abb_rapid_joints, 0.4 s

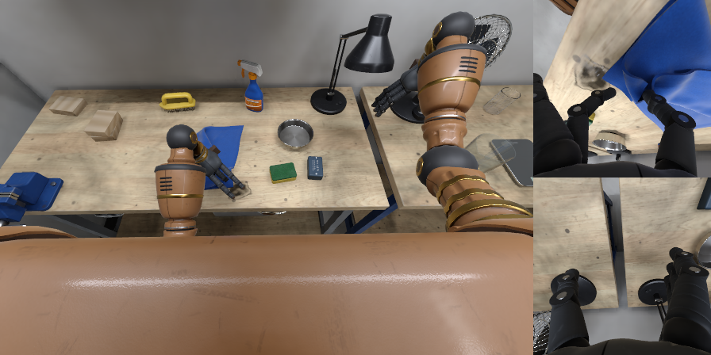R joints 50 23 61 16 -113 -102, 661 -453 1114, 0 0 -100, 0 100 0, 126, tips 0 -75 145, 23 74 147, 0 74 147, -23 74 147. L joints 9 -4 103 11 -106 -134, 505 156 954, 9 -25 -96, 75 65 -10, 39, tips 0 40 145, 23 -104 128, 0 -17 147, -23 -104 128. Torso joints 915. Camera 116 -2 1621, 49 -1 -87, -2 -100 0
T_ROB_R: MoveAbsJ [50.3,23.1,61.4,15.7,-113.3,-101.9], vmax, fine, tool0;
T_ROB_R: g_MoveTo 126.1;
T_ROB_R: Set_thumb [0.0,-75.3,145.1];
T_ROB_R: Set_index [23.0,73.6,146.7];
T_ROB_R: Set_middle [0.0,73.6,146.7];
T_ROB_R: Set_ring [-23.0,73.6,146.7];
T_ROB_L: MoveAbsJ [8.8,-3.9,103.4,11.4,-106.5,-134.4], vmax, fine, tool0;
T_ROB_L: g_MoveTo 39.2;
T_ROB_L: Set_thumb [0.0,40.3,145.3];
T_ROB_L: Set_index [23.0,-103.6,128.1];
T_ROB_L: Set_middle [0.0,-16.6,146.8];
T_ROB_L: Set_ring [-23.0,-103.6,128.1];
Set_torso [914.8];

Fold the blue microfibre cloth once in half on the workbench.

T_ROB_R: MoveAbsJ [50.4,23.1,61.3,15.7,-113.2,-101.9], vmax, fine, tool0;
T_ROB_L: MoveAbsJ [16.4,1.7,99.1,16.6,-107.4,-116.1], vmax, fine, tool0;
T_ROB_L: g_MoveTo 39.3;
T_ROB_L: Set_thumb [0.0,41.0,145.3];
T_ROB_L: Set_index [23.0,-103.2,128.3];
T_ROB_L: Set_middle [0.0,-16.8,146.7];
T_ROB_L: Set_ring [-23.0,-103.2,128.3];
